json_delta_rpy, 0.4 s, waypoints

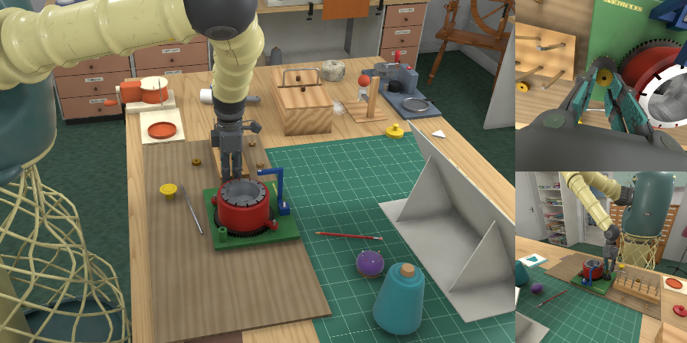R 588 -201 98, 0 0 -100, -26 -97 0, 24. Base. Camera 219 -1276 919, 31 75 -58, 92 -38 0

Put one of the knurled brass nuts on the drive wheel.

{"arm": {"position": {"x": -0.4, "y": 0.5, "z": -10.8}, "rotation": {"roll": 0.0, "pitch": -0.1, "yaw": 0.0}, "grip": 0.11}}
